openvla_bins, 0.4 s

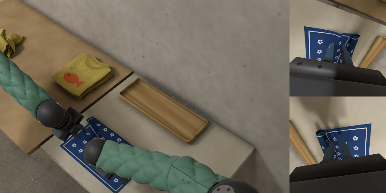R -74 241 1271, 30 36 88, -60 79 -12, 22. L -241 131 1375, 30 36 88, 60 -79 12, 22. Camera 1156, -1 -66 -75

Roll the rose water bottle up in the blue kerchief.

110 139 111 86 100 153 50 109 139 111 86 101 153 50
